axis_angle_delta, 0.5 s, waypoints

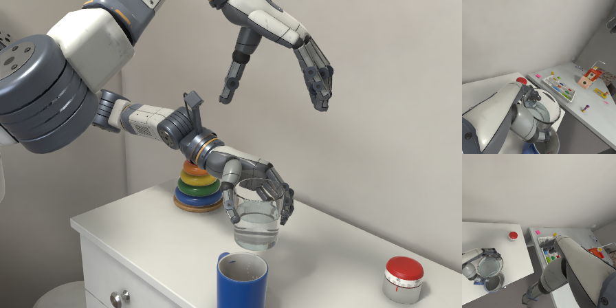R 525 -81 1179, 0 0 -100, 100 0 0, 96, tips 15 -12 123, 21 106 124, 4 106 125, -13 107 122, -28 104 102. L 525 -5 965, 18 -85 -49, -98 -19 -3, 62, tips 15 -7 124, 21 -84 125, 4 -86 125, -12 -87 122, -28 -82 109. Camera 459 -736 1383, 2 92 -40, 100 -1 3

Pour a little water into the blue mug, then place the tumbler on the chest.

right position: 0.0 0.0 0.0
left position: -2.3 2.6 0.4; rotation: 0.53 -0.24 0.81 0.3; gripper: 4.8; thumb: 0.2 -3.2 -0.5; index: 0.0 1.9 -0.2; middle: 0.0 1.2 -0.2; ring: 0.0 0.5 0.0; little: 0.0 0.0 0.0
